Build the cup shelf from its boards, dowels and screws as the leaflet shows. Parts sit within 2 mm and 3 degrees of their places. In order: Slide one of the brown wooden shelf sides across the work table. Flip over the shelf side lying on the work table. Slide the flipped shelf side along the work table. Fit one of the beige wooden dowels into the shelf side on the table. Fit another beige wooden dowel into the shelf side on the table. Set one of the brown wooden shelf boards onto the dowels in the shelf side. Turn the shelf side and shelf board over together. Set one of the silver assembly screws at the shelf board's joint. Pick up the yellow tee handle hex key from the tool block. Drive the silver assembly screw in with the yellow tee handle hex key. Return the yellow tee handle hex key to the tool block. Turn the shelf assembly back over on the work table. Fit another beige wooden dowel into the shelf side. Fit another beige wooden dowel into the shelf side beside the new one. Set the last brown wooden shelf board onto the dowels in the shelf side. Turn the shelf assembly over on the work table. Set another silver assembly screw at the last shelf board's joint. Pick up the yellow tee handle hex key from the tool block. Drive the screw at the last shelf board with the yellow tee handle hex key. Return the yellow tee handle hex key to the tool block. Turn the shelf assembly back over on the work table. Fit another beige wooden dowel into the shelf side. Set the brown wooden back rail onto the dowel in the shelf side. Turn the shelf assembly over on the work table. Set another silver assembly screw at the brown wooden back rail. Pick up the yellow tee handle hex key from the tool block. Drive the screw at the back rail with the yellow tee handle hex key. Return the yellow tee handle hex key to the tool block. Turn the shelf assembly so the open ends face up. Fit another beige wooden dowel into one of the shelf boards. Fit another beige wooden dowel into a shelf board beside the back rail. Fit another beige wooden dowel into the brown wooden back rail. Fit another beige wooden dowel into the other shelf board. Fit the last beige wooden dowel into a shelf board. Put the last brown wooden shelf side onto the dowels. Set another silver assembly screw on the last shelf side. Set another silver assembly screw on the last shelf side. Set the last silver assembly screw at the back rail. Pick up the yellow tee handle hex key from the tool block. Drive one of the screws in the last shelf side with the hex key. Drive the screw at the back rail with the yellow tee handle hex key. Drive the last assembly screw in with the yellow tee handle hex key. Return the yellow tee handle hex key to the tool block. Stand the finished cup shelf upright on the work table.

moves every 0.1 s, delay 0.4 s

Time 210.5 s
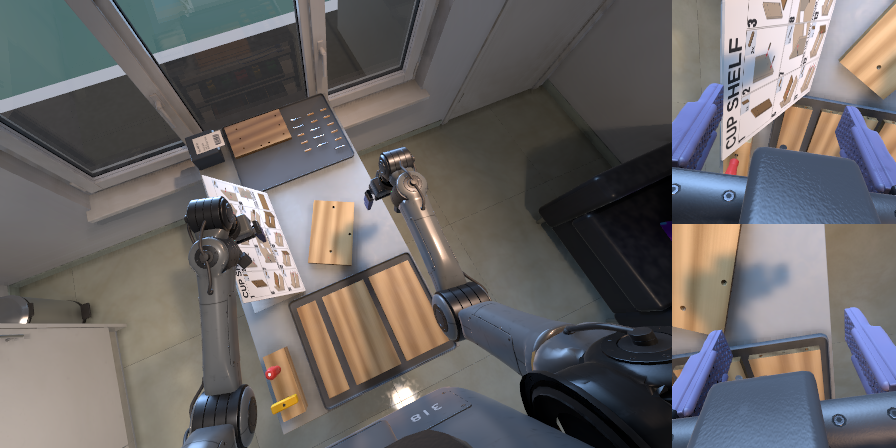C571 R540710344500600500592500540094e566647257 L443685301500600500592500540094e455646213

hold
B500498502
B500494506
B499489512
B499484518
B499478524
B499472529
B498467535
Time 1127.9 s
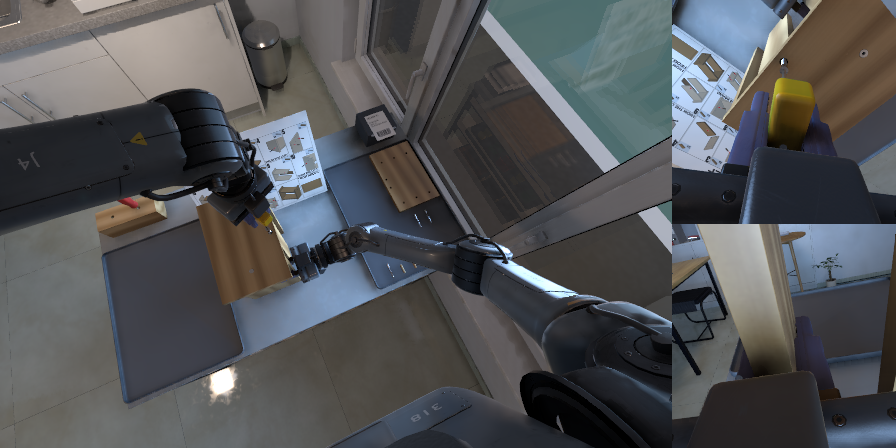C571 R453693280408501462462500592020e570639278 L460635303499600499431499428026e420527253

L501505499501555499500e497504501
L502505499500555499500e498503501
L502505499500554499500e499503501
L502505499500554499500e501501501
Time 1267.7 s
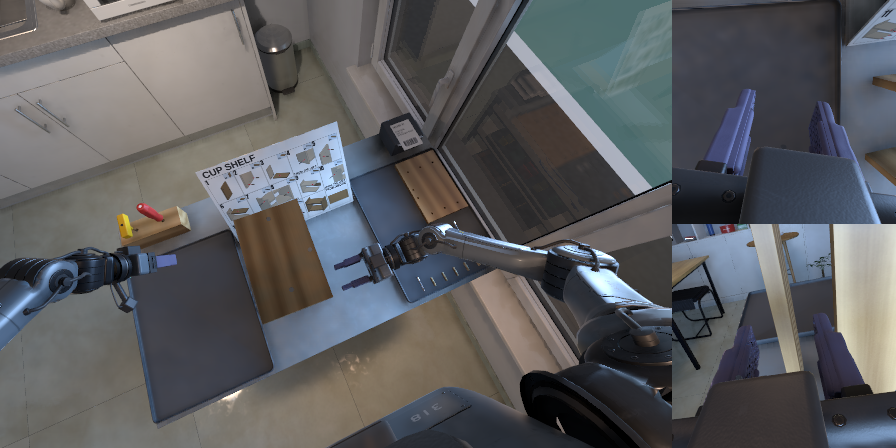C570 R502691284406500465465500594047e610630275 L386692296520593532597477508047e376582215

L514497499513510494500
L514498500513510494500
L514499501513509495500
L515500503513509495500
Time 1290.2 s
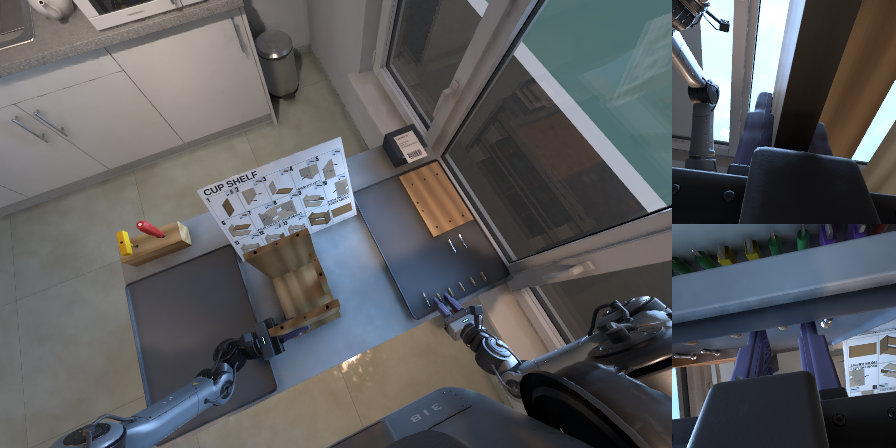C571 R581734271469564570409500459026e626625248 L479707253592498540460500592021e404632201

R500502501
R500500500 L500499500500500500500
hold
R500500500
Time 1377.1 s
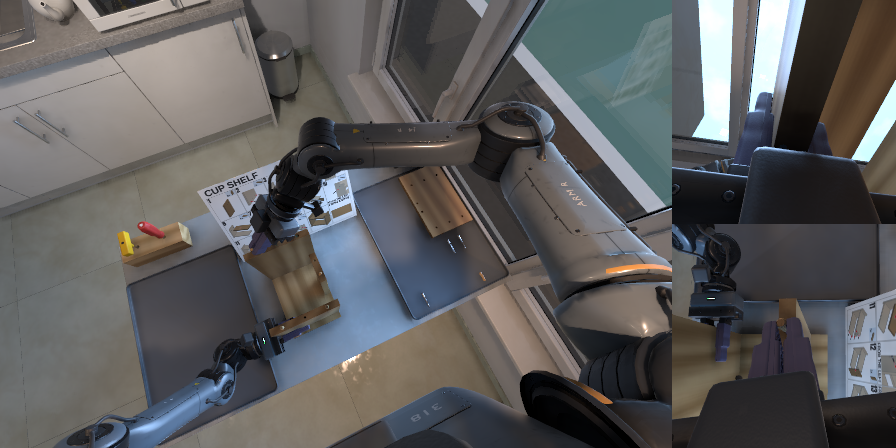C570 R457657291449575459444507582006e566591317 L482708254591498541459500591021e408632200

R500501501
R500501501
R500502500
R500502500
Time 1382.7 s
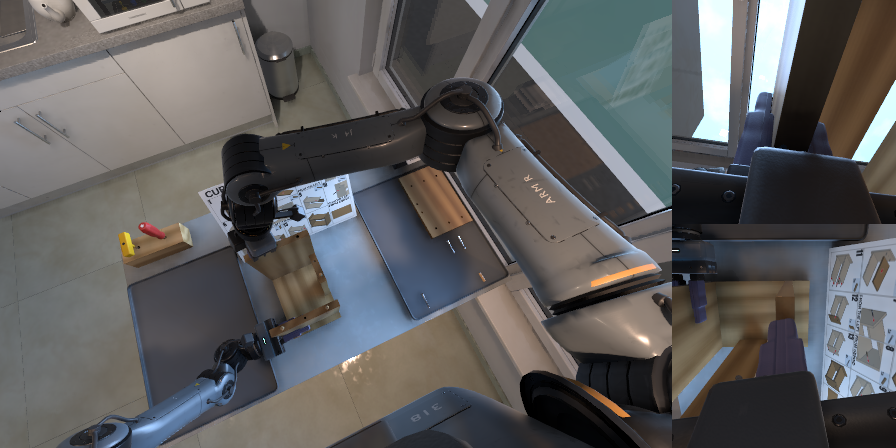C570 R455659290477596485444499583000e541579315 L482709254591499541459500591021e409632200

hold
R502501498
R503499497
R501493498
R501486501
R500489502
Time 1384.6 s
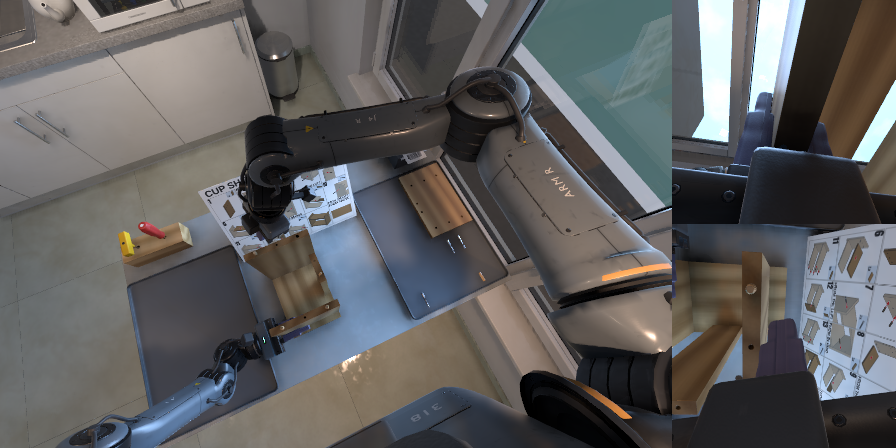C570 R461659302473596491437489577000e549578318 L482708254591499541459500591021e409632200

R522516535509492507500
R525518532510491508500
R528521530511491508500
R531524526512492508500
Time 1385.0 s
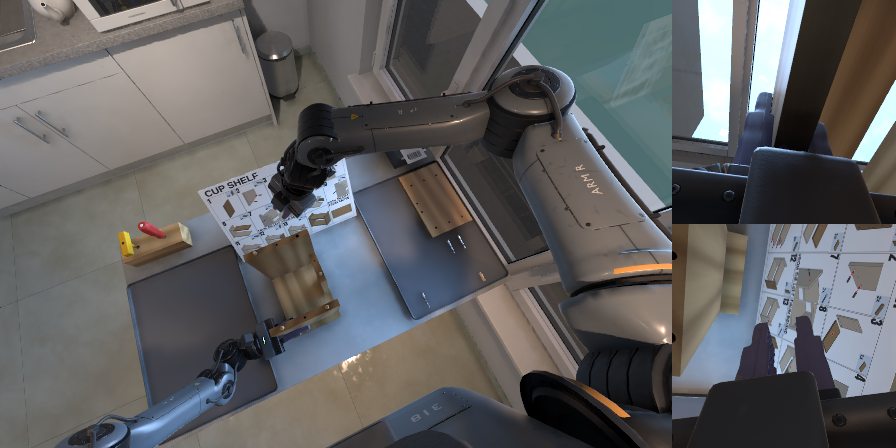C570 R469665320463593500430472566026e564579320 L482708254591499542458500591021e409632200

R532525523513492507500e536509491
R533526518513492506500
R533527515512493506500
R533528510512495505500
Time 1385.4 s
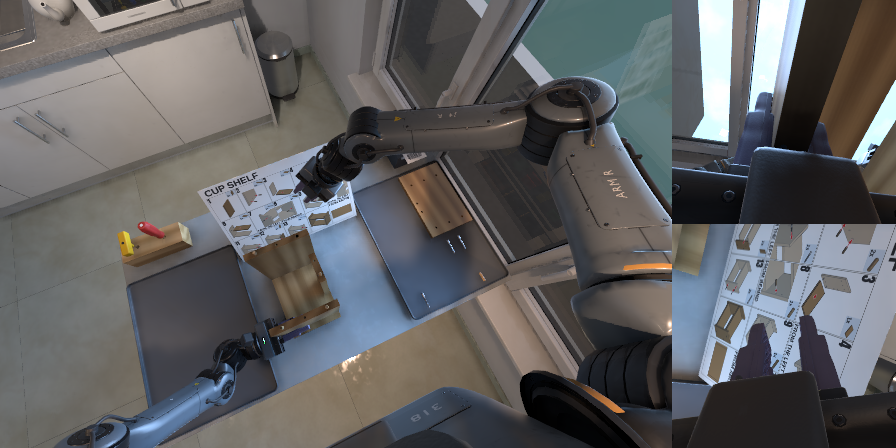C570 R481674335452587508427455551026e580582319 L482708254591499542458500591021e408632200

R532526508512495504500
R533526505512496503500
R535527502512497502500
R536527497512497501500e516510488
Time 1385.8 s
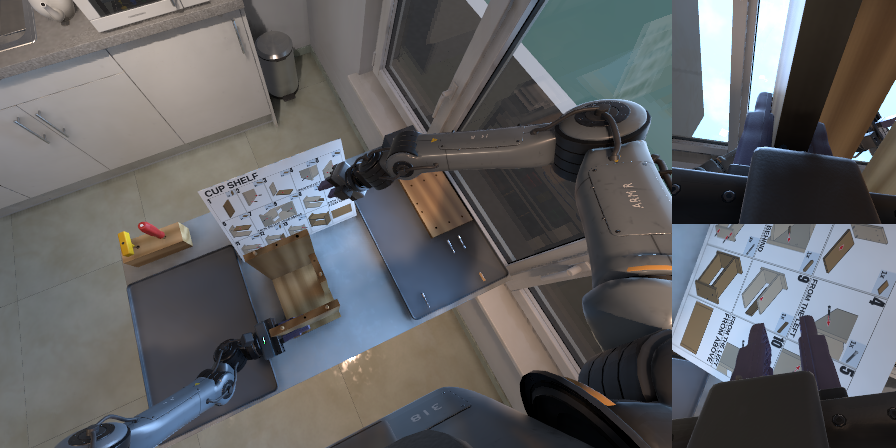C570 R496686343443580518427440532026e595587315 L482708254591499542458500591021e409632200

R536526495512497500500
R535523495511498499500
R535522493510498498500
R537522491511498497500
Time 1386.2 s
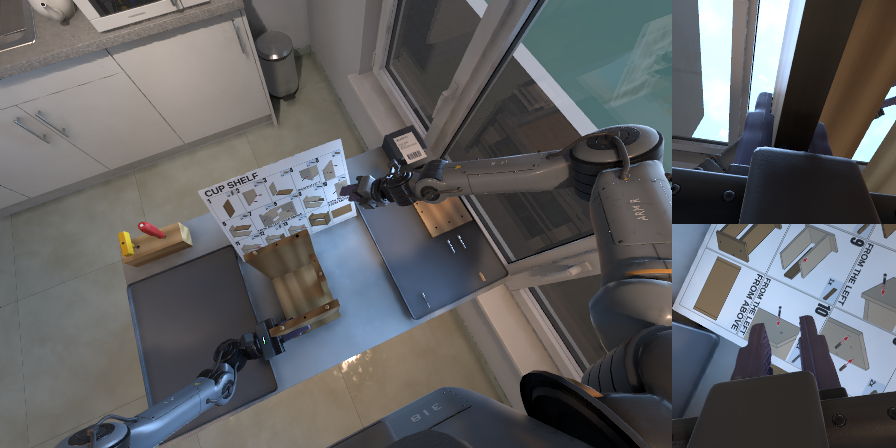C570 R511698344438573528428433516026e605593309 L482708254591499541458500591021e409632200

R536520491510498497500
R523512494506499498500
R508504499
hold
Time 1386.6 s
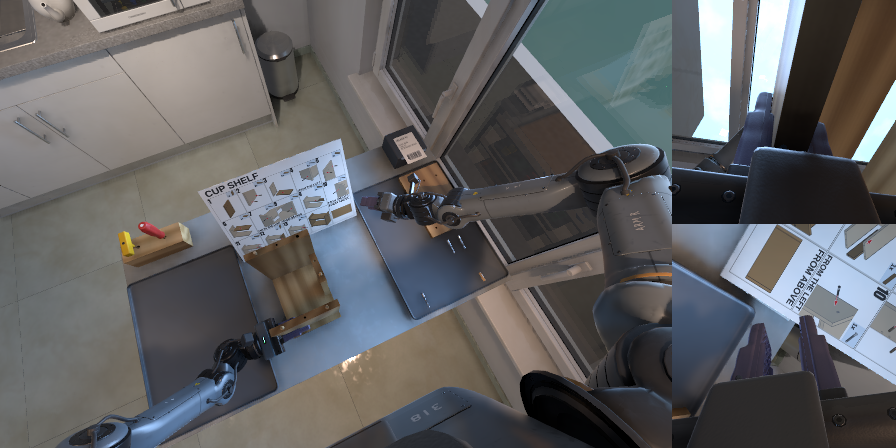C570 R527708342439569538426433501026e611597304 L482708254591499541459500591021e409632200

R499500500
hold
hold
R499499500
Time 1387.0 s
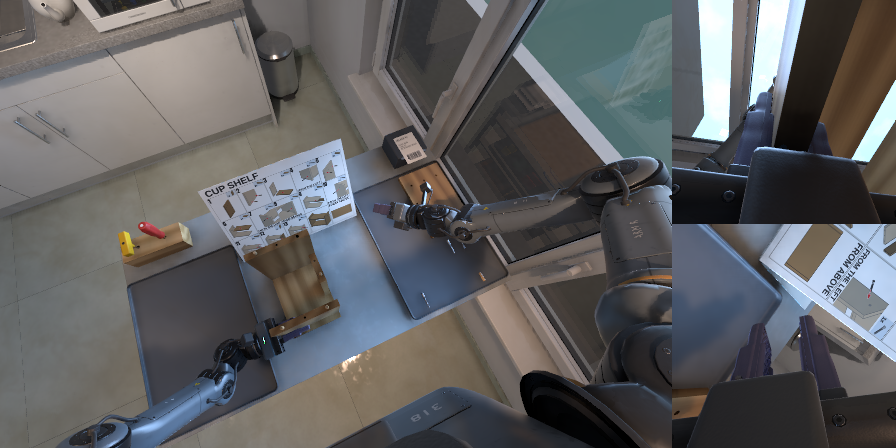C570 R535713340440567542424435495026e614600300 L482708254591499541459500591021e409632200

hold
hold
hold
hold
hold
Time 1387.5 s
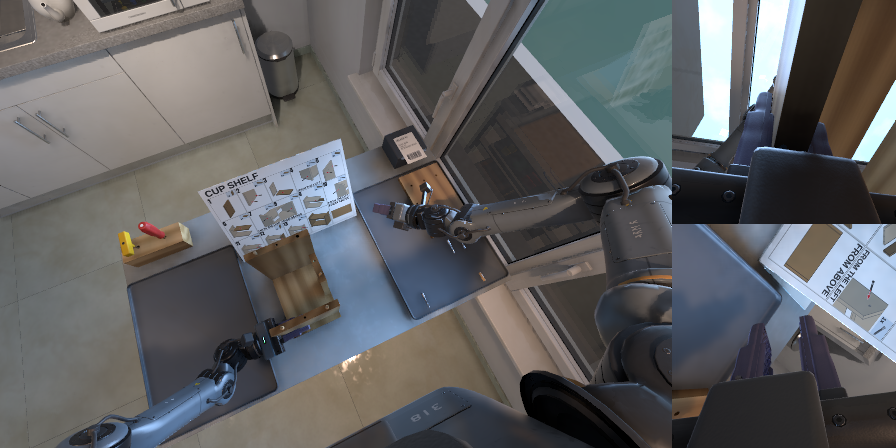C570 R535713340440567542424435495026e614600300 L482708254591498541459500591021e409632200

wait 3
R518508493504499498500
R536517486509499496500
R542519483510499494500
R538516485509498494500
R539514484508498494500
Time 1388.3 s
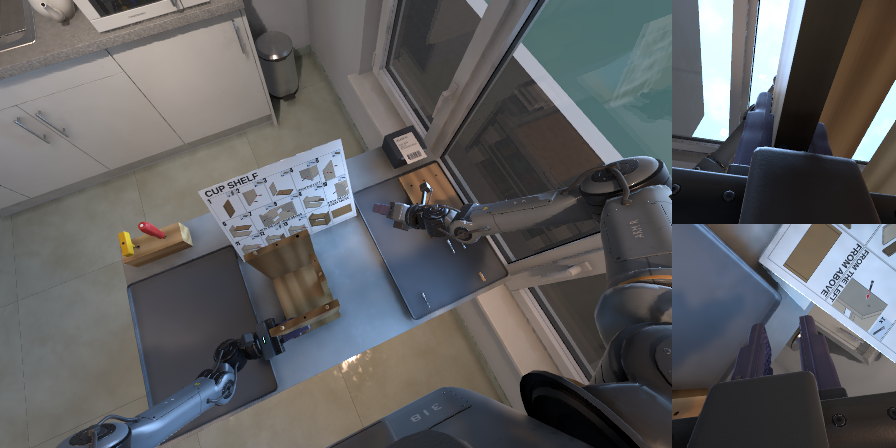C570 R535712340440568542424435495026e614600300 L482708254591498541459500591021e409632200

R541514480508499493500
R541513479509499493500
R540511478509498493500
R540508478507498492500
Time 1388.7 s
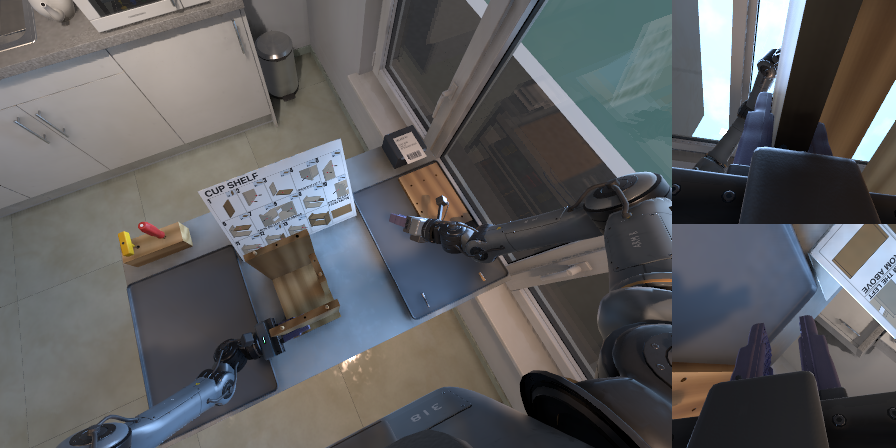C570 R551720334444566550420442485026e618604295 L482708254591498542458500591021e409632200

R538505478506498492500e514504481
R538504477507498492500
R540504474507498492500
R541502476507498492500
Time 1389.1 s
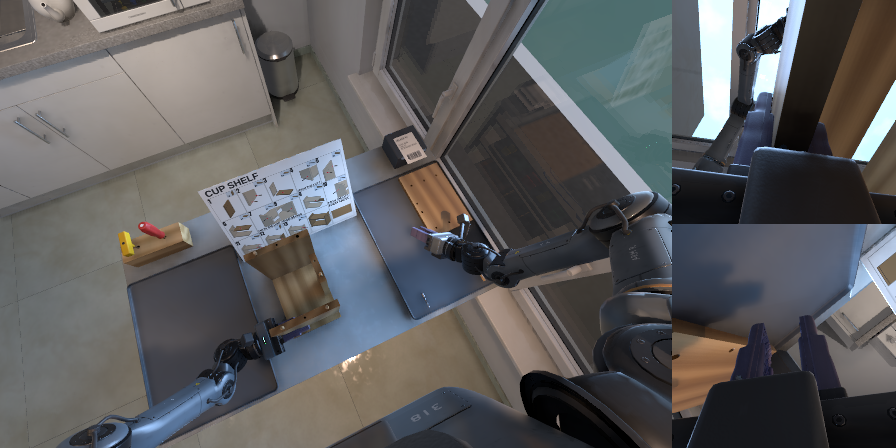C570 R569725324449565557415454476026e622608288 L482708254591498541459500591021e409632200

R541502475506498491500
R540499474506498490500e511502481
R539496474506497490500
R539496473505497491500
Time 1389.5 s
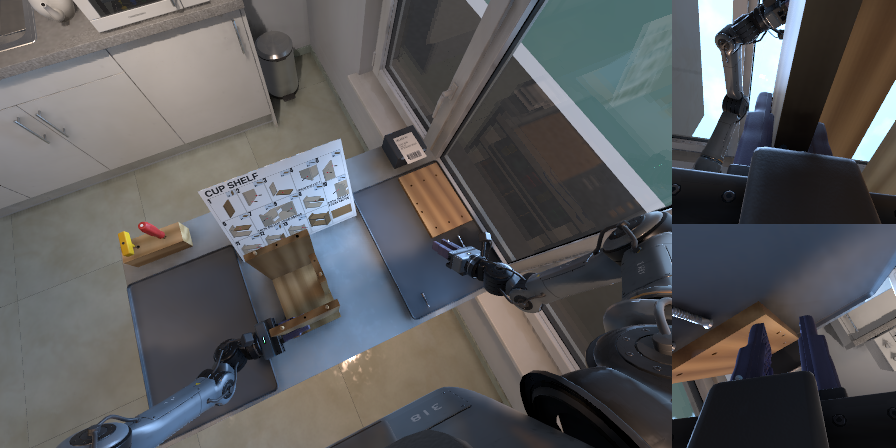C570 R587727314455564562411468469026e628609280 L482708254591498542458500591021e409632200

R536497474504498491500e509502480
R532500476504498492500
R527505479504498493500
R516512486503499496500
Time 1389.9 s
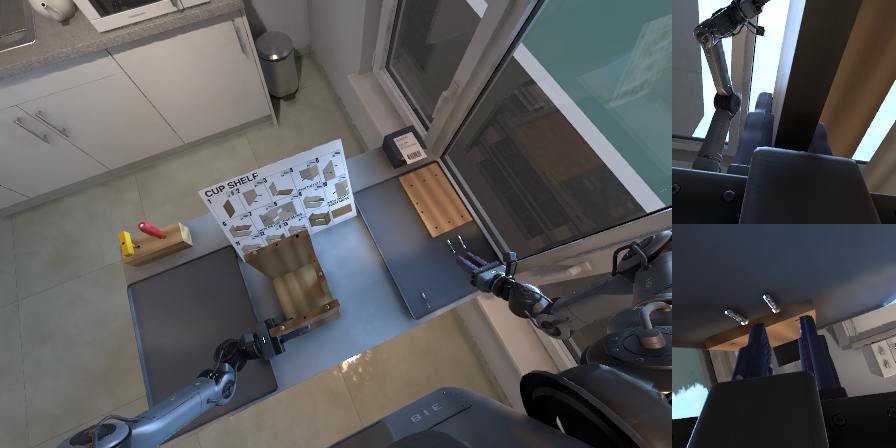C570 R605727302462564566408484463026e632610273 L482708254591498541458500591021e409632200

R508517493501500498500
R503516498
R501513499
R500509500
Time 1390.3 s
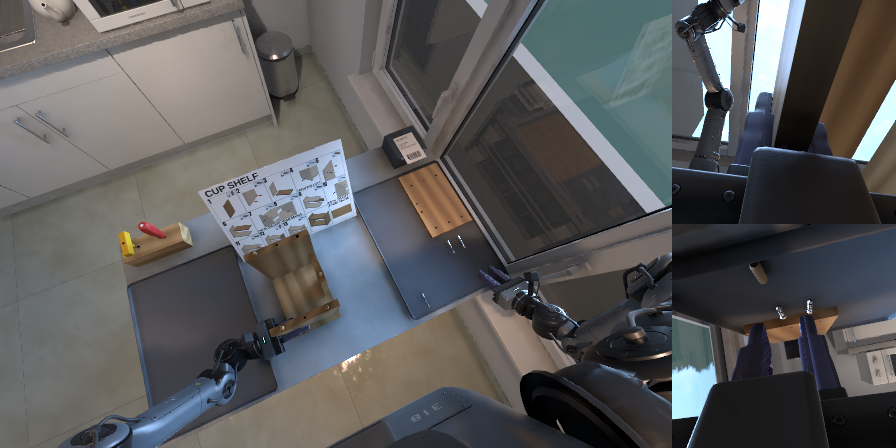C570 R620727292468564569409498459026e634613264 L482709254591498542458500591021e409633200

R500505501
R501502500
hold
hold
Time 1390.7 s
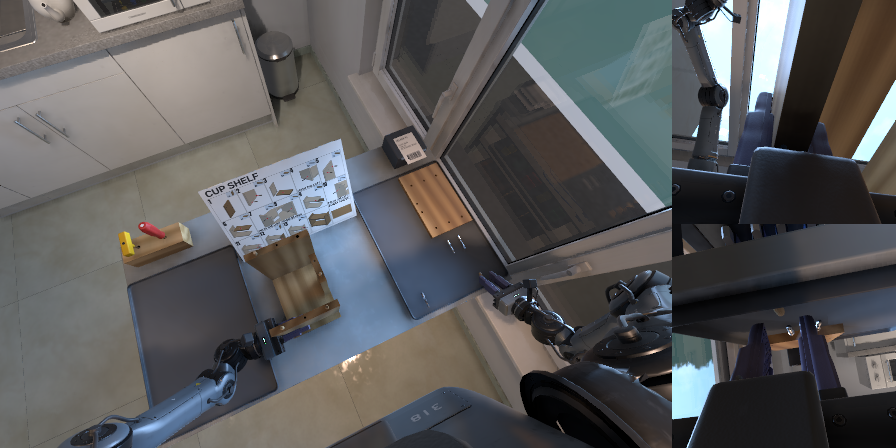C570 R622734290469564570409500459026e631620259 L482709254591498542458500591021e409633200

R500500501
hold
hold
hold
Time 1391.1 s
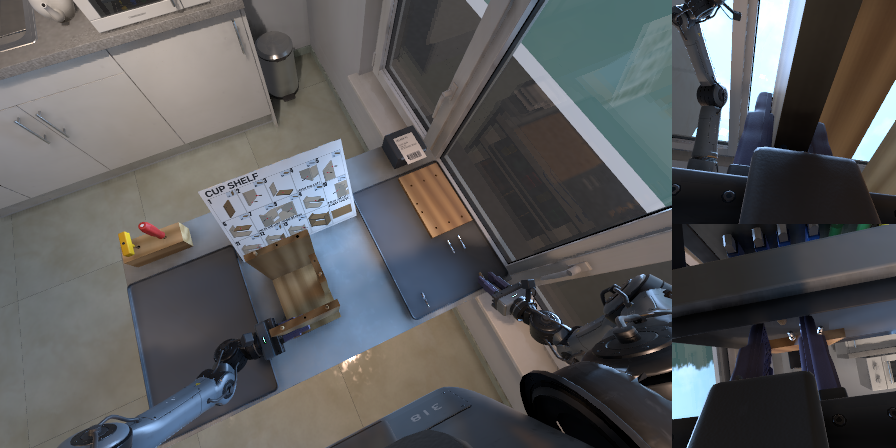C570 R622735290469564570409500459026e630621258 L482709254591498541458500591021e409633200

R501500500
hold
hold
hold
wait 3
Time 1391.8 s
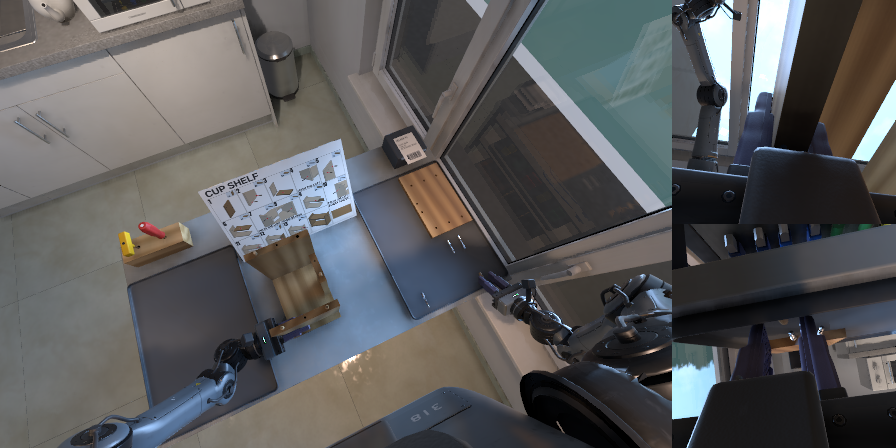C570 R623735290469564570409500459026e630621258 L482709254591498541459500591021e409633200

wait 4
R500502501
R500503501
R500502501
R500502501
hold
R499501500
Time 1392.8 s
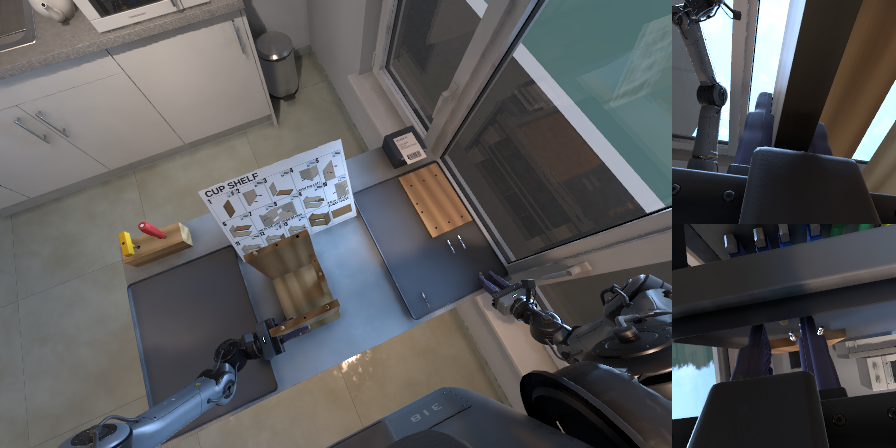C570 R623735290469564570409500459026e630621258 L482708254591498541459500591021e409633200

hold
R500501501
hold
R500501500
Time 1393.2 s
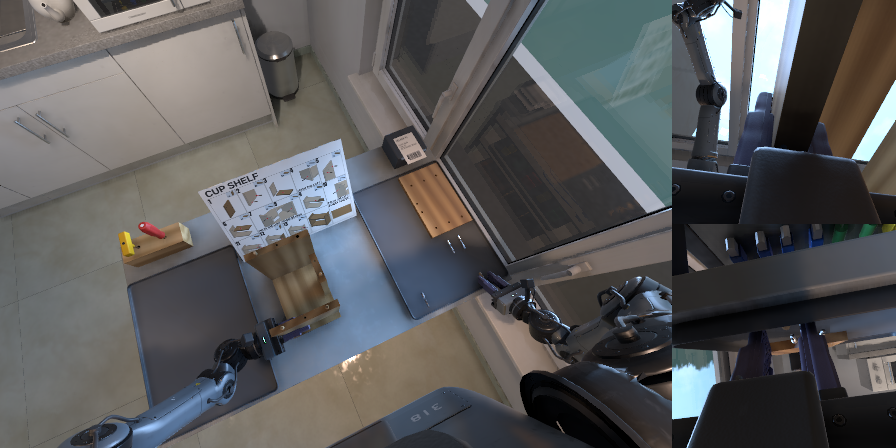C570 R623736290469564570409500459026e629622257 L482708254591498541459500591021e409633200

R500502500
hold
R500500500 L500499500
hold
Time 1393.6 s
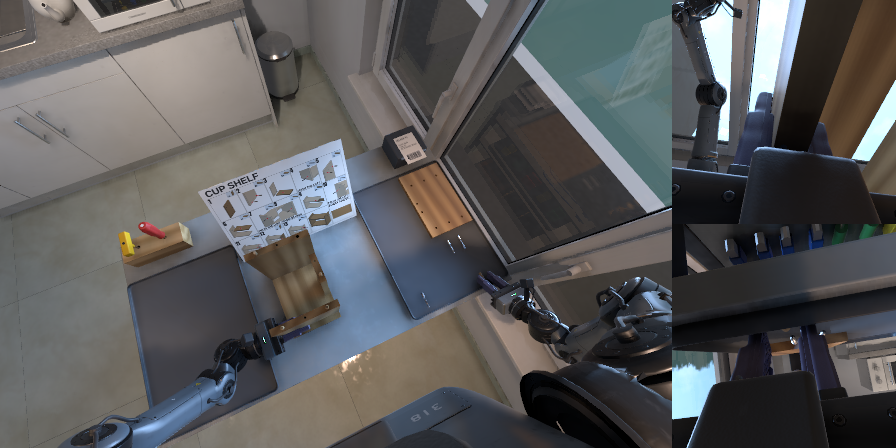C570 R623737290469564570409500459026e629622257 L482708254591498541459500591021e409633200

R500500500
hold
hold
hold
